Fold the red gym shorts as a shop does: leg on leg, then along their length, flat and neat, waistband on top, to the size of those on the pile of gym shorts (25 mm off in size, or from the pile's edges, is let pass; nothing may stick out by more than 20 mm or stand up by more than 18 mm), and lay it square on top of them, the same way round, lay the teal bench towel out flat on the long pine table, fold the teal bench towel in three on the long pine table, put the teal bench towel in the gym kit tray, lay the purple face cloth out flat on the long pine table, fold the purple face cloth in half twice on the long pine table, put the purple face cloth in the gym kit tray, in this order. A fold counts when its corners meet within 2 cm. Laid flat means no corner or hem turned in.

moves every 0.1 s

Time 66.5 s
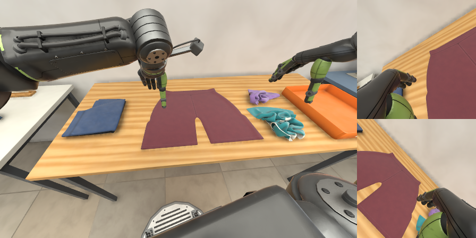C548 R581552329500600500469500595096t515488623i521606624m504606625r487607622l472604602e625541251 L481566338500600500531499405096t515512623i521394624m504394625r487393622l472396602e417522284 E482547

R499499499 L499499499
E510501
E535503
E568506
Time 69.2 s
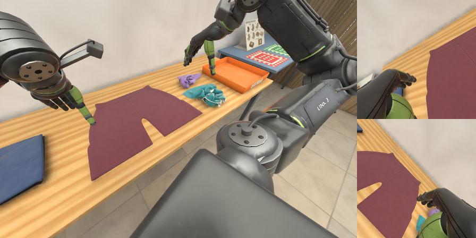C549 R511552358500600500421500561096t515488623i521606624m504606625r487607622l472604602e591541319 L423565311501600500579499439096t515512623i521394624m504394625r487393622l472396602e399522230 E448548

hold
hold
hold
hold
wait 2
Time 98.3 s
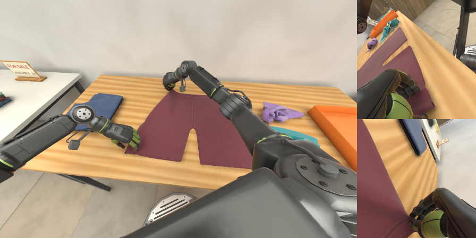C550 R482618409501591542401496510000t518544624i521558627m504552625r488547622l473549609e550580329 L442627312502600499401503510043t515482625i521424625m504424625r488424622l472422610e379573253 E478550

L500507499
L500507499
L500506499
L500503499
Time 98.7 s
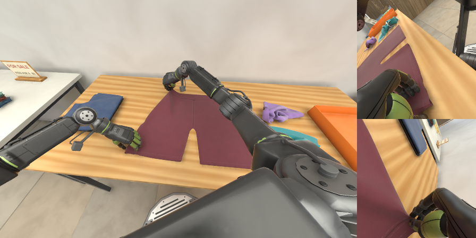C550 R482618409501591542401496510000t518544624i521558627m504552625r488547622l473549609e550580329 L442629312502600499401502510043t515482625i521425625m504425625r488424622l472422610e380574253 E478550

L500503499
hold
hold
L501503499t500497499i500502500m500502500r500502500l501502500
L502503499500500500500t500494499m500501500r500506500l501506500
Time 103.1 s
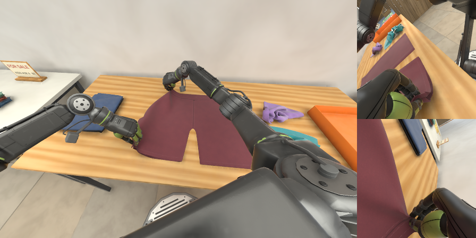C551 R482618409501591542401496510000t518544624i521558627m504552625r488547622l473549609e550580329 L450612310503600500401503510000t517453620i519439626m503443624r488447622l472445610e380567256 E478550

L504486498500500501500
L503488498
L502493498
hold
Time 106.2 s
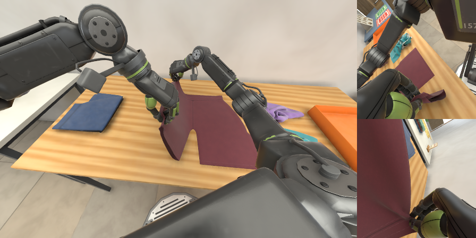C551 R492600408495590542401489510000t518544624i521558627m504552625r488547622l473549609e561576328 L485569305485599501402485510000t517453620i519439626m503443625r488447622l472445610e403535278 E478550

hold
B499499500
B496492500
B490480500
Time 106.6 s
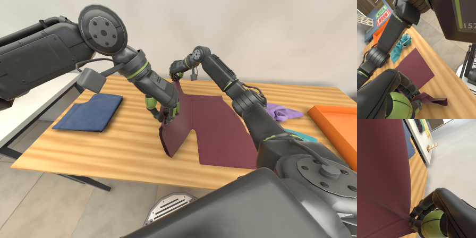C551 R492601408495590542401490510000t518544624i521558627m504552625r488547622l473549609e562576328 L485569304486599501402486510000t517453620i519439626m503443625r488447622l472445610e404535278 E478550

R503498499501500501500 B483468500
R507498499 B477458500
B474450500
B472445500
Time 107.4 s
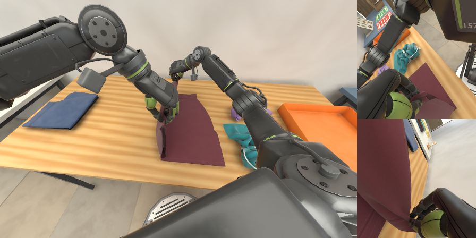C550 R492600408494590543401489510000t518544624i521558627m504552625r488547622l473549609e560576328 L485569305485599501402485510000t517453620i519439626m503443625r488447622l472445610e401535278 E478550

B484471500
B491483500
hold
hold
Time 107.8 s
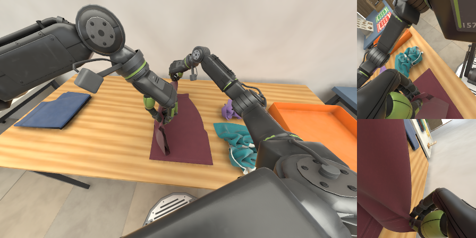C550 R491600408494590543401489510000t518544624i521558627m504552625r488547622l473549609e559576329 L484569305485599501402485510000t517453620i519439626m503443625r488447622l472445610e400535278 E478550

hold
hold
hold
hold
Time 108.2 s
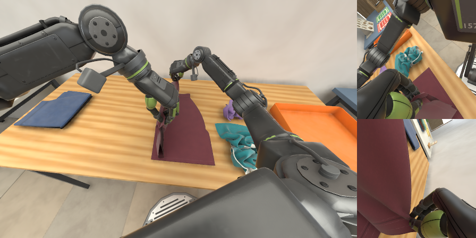C551 R492600408494590543401489510000t518544624i521558627m504552625r488547622l473549609e562576328 L485569304485599501402485510000t517453620i519439626m503443625r488447622l472445610e403535278 E478550

hold
hold
hold
hold
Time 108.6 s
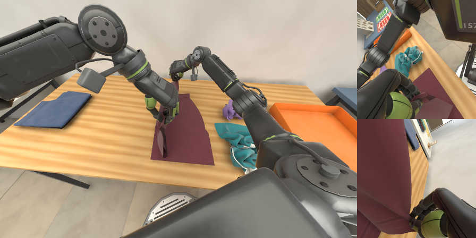C551 R492600408494590543401489510000t518544624i521558627m504552625r488547622l473549609e561576328 L485569305485599501402485510000t517453620i519439626m503443625r488447622l472445610e403535278 E478550

hold
hold
hold
hold
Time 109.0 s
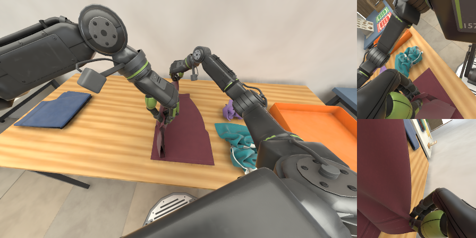C551 R492600408494590543401489510000t518544624i521558627m504552625r488547622l473549609e561576328 L485569305485599501402485510000t517453620i519439626m503443625r488447622l472445610e403535278 E478550

hold
hold
hold
hold
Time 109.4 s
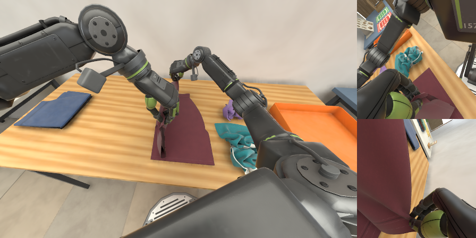C551 R492600408494590543401489510000t518544624i521558627m504552625r488547622l473549609e561576328 L485569305485599501402485510000t517453620i519439626m503443625r488447622l472445610e403535278 E478550

hold
hold
hold
hold
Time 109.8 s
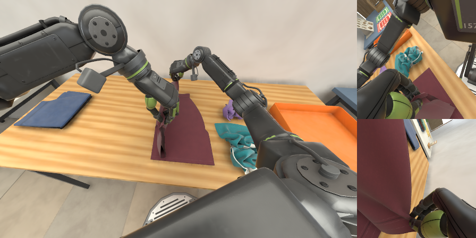C551 R492600408494590543401489510000t518544624i521558627m504552625r488547622l473549609e561576328 L485569305485599501402485510000t517453620i519439626m503443625r488447622l472445610e403535278 E478550

hold
hold
hold
R496497499 L490499499
R493496499 L480499499500500499500
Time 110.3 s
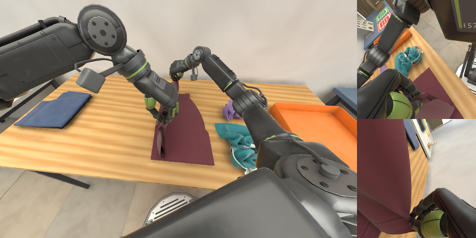C551 R491600408494590543401489510000t518544624i521558627m504552625r488547622l473549609e561576328 L484569305485599501402485510000t517453620i519439626m503443625r488447622l472445610e401535277 E478550

R491496499500500501500 L476500498
R492497499 L479500498
R494497499 L483500498
R495498500501500501500 L486499499500500499500
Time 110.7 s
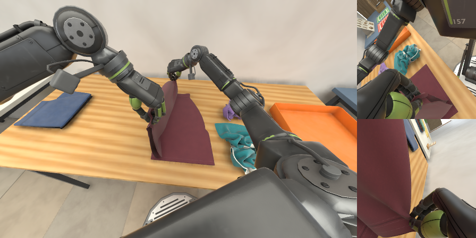C551 R489599408493590543401488510000t518544624i521558627m504552625r488547622l473549609e559576329 L475569305486599501401486510000t517453620i519439626m503443625r488447622l472445610e396538273 E478550

R496498499 L488500498
R496498499 L490500498
L493500498
R498499499500500501500 L496501498
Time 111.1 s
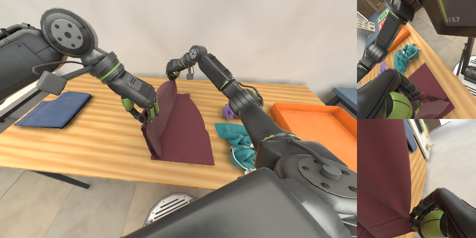C551 R487599408492590543401487510000t518544624i521558627m504552625r488547622l473549609e558576329 L471570305487599501401487510000t517453620i519439626m503443625r488447622l472445610e393539271 E478550

L499503498
R500499499500500502500 L502505498
R501500499 L504507497501500501500
R502501498501500501500 L506509497501500502500e504498503
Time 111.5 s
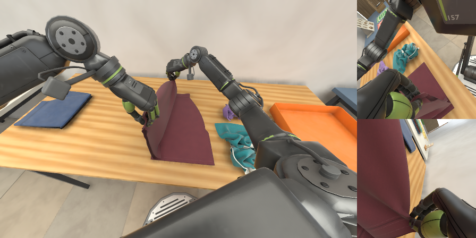C551 R487599408490590543402485510000t518544624i521558627m504552625r488547622l473549609e558577329 L472572304487599501401487510000t517453620i519439626m503443625r488447622l472445610e392540272 E478550

R501501498501500502500 L508511497
R501501499 L509512498500500502500
R502502499500500502500 L511512497500500502500
R504503498500500502500 L513512497501500502500t502479489
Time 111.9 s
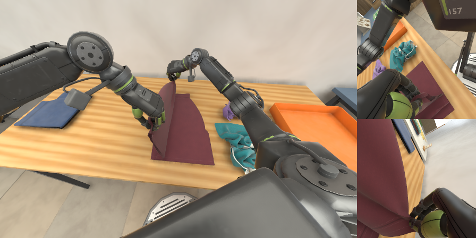C551 R488600408488589543402482510000t518544624i521558627m504552625r488547622l473549609e560578328 L475578304484599501402484510000t517453620i519439626m503443625r488447622l472445610e395541274 E478550

R505503498501500502500 L517513497501500502500
R505502498501500502500 L519513497
R503501498 L512508497500500501500i501521492
hold
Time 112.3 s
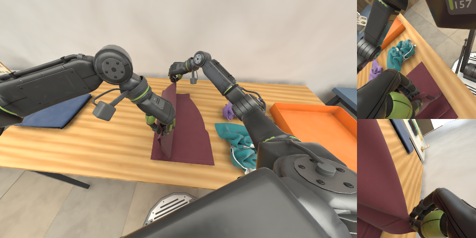C551 R489602408485589544403479510000t518544624i521558627m504552625r488547622l473549609e562580327 L482583303481598502402481510000t517453620i519439626m503443625r488447622l472445610e399542277 E478550

Ll501501500
Lr500501500
hold
R500499499
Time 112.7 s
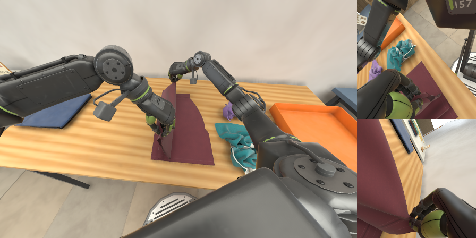C551 R489602408486589544403479509000t518544624i521558627m504552625r488547622l473549609e562580327 L482583303481598502402481510000t518453620i520439626m503443625r488448622l473446610e400542277 E478550

hold
hold
hold
hold
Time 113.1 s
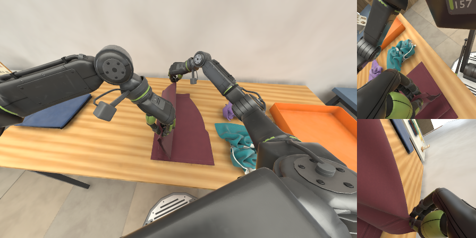C551 R489602408486589544403479509000t518544624i521558627m504552625r488547622l473549609e562580327 L482583303481598502402481510000t518453620i520439626m503443625r488448622l473446610e400542277 E478550

R498497499 L497496499
R496495499 L495494499
R495494499500500499500 L493492499500500499500
R495495499 L492491499500500498500
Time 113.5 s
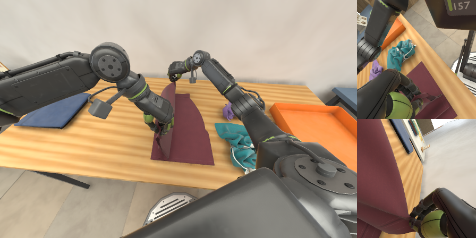C551 R488601408486589544402480509000t518544624i521558627m504552625r488547622l473549609e560579327 L480581303482598502402482510000t518453620i520439626m503443625r488448622l473446610e398541277 E478550

R494494499500501499500 L490491500
R494494499500501499500 L489491500500500499500
R493493499500500499500 L489490499500500499500
R493494499500500499500 L489489499500500498500
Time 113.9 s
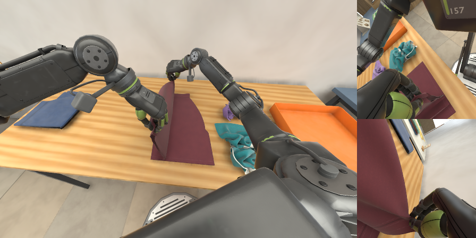C551 R486599408488589544402481510000t518544624i521558627m504552625r488547622l473549609e558578328 L476578304484599502402484510000t518453620i520439626m503443625r488448622l473446610e395541274 E478550

R492494499500500499500 L489490500
R492494499500500499500 L488491500500500499500
R493494500 L488490499500500498500e493496493
R493495500500500499500 L488491499
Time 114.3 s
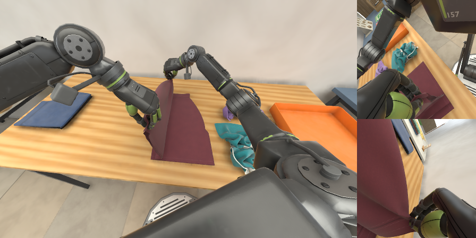C551 R483597409489589543402483510000t518544624i521558627m504552625r488547622l473549609e556576329 L472574304487599501401487510000t518453620i520439626m503443625r488448622l473446610e392541271 E478550

R492495499 L488492499500500499500
R493495499501500499500 L488492500500500499500
R494495500 L489492500500500499500
R494495500 L490493499500500499500
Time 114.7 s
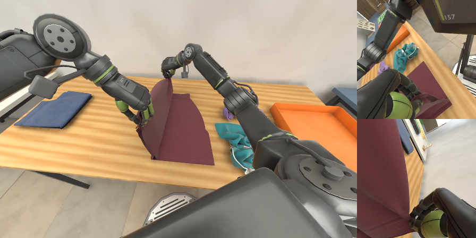C551 R480596409490589544402484510000t518544624i521558627m504552625r488547622l473549609e553575330 L467571305488599501401488510000t518453620i520439626m503443625r488448622l473446610e390540269 E478550

R494496499 L491494499500500499500
R495497499 L493495499
L496497499
R499498499
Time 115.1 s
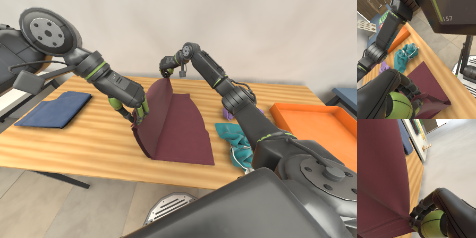C551 R478595409490589544402484510000t518544624i521558627m504552625r488547622l473549609e551574331 L464569305489599501401489510000t518453620i521439626m503443625r487447622l473446610e388541267 E478550

hold
hold
hold
hold
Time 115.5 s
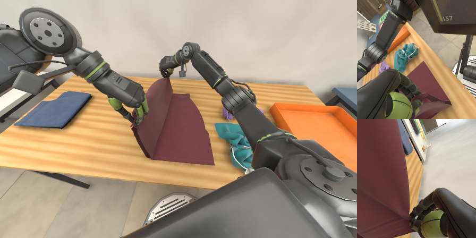C551 R478595409490589544402484510000t518544624i521558627m504552625r488547622l473549609e551574331 L464569305489599501401489510000t518453620i521439626m503443625r488447622l473446610e388541267 E478550

hold
hold
R501500499 L500502498
R502501499 L500505498
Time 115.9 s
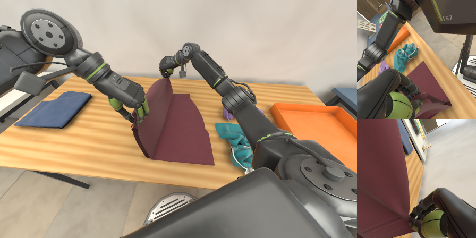C551 R478596409490589544402484510000t518544624i521558627m504552625r488547622l473549609e551574331 L464570305489599501401489510000t518453620i521439626m503443625r488447622l473446610e388541267 E478550

R502502499 L501507498500500501500
R502502498500500501500 L502507498
R502502498 L502508498
R503502499 L502508498501500501500
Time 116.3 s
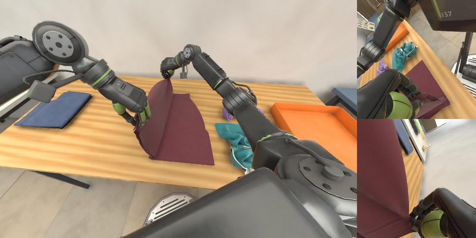C551 R479597409489589544402483510000t518544624i521558627m504552625r488547622l473549609e552575330 L465574305488599501401488510000t518453620i521439626m503443625r488448622l473446610e388542268 E478550

R503502498500500501500 L504508498
R503502498500500502500 L506508498500500501500
R503502498 L509508498500500502500
R503502499501500501500 L512508497
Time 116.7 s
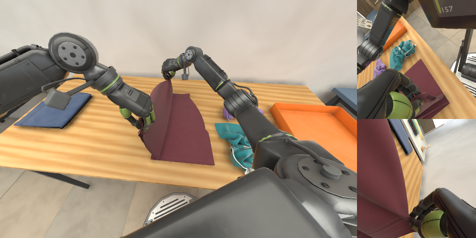C551 R480598409487589544402481510000t518544624i521558627m504552625r488547622l473549609e554577329 L468578304486599501402486510000t518453620i521439626m503443625r488448622l473446610e390544269 E478550

R504502498501500502500 L513509497501500501500
R505503498 L513509497501500501500
R505503498500500502500 L514509498500500502500e509499508
R505503498 L514509498500500502500e511498509
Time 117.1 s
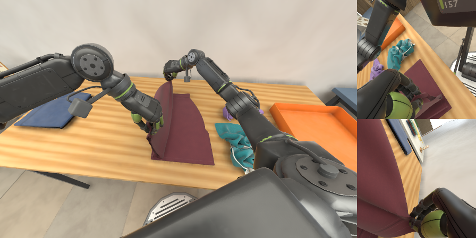C551 R482600409485588544403478510000t518544624i521558627m504552625r488547622l473549609e556579329 L474582304483599501402483510000t518453620i521439626m503443625r488448622l473446610e393544273 E478550

R506504498500500502500 L515509498501500502500e510498508
R507504498 L515510497
R507504498501500502500 L516510496500500501500
R507503498 L517510496500500502500
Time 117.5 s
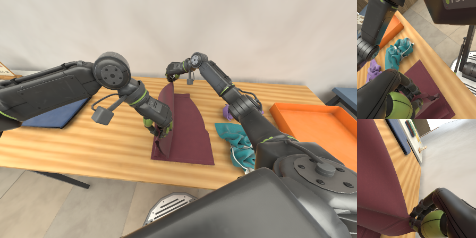C551 R485603408482588544404476510000t518544624i521558627m504552625r488547622l473549609e559581327 L480587303481598501402481510000t518453620i521439626m503443625r488448622l473446610e398544276 E478550

R507504498500500502500 L518510497501500502500
R507504498500500502500 L518510497501500502500
R507505498 L517511497
R507504498500500502500 L517511497500500501500
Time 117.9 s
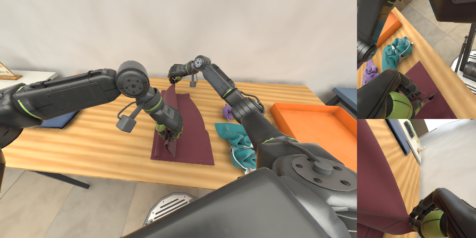C551 R488605408480587544404473510000t518544624i521558627m504552625r488547622l473549609e561583326 L488592302478598502403478510000t518453620i521439626m503443625r488448622l473446610e404544281 E478550

R507505498 L518512497500500502500
R507506498501500502500 L519512497
R507505497501500502500 L519512497501500501500
R508506497 L519513497501500502500
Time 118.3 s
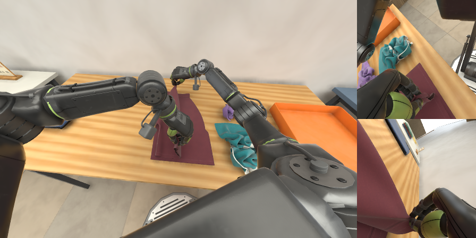C551 R492608408478587545405470510000t518544624i521558627m504552625r488547622l473549609e564586324 L496598302475597502404475510000t518453621i521439626m503443625r488448622l473446610e411546285 E478550

R508505498500500502500 L520514496
R507506498 L520514497501500501500t501478489e521501508
R507507498500500502500 L519514497501500502500
R507506498501500502500 L519513497m501509496
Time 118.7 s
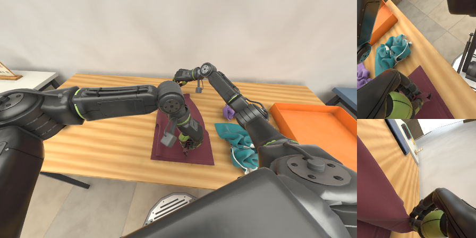C551 R495611407475586545406468510000t518544624i521558627m504552625r488547622l473549609e567588322 L505604301473596503404472510000t518453621i521439626m503443625r488448622l473446610e420547288 E478550

R508507498501500502500 L518513496500500501500i499522491
R507506498 L517513496500500502500
R506506498500500502500 L517513497r500501500l500501500e520512505
R506506498e500504498 L516512497501500501500t502478488m502509496e518519504
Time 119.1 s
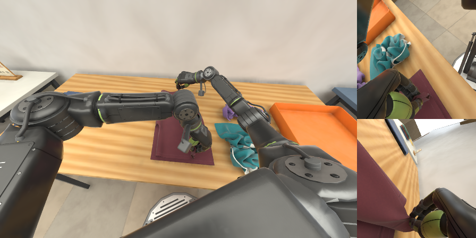C551 R498614407472585545407465509000t518544624i521558627m504552625r488547622l473549609e568590320 L512610300470595503405470510000t517453621i518439626m503443625r488448622l473447610e429550291 E478550

R507507498500500502500e504503497 L515512497501500501500e517518503
R506507498 L515512497500500501500e517517502
R506507498500500501500 L515512497500499501500e517521501
R506506498501500502500 L515511497501500501500e519516501
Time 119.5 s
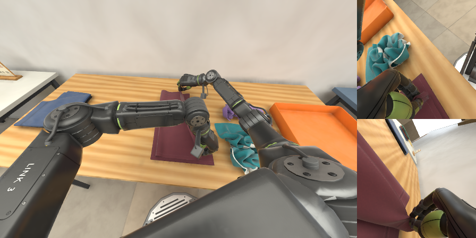C551 R501618407471584545408463509000t518544624i521558627m504552625r488547622l473549609e570592319 L519616299469595503406469509000t517453621i518439626m504444625r488449622l473447610e436558292 E478550

R506507498 L514511497501500502500e519515500
R506507498500500502500 L513511497e518517499
R505507498500500502500 L513511497500500501500e516516498
R504507498 L511510497
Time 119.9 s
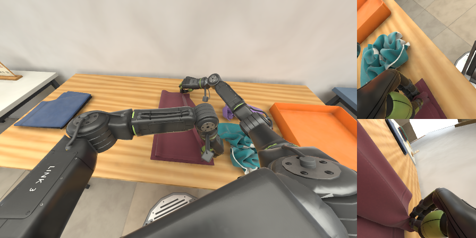C551 R503622406468583546409460509000t518544624i521558627m504552625r488547622l473549609e571594317 L525621299466594503406466509000t517453621i518439626m504443625r488449622l473447610e443565291 E478550

R503503499501500501500 L506506498
L502501498501500500500
hold
hold
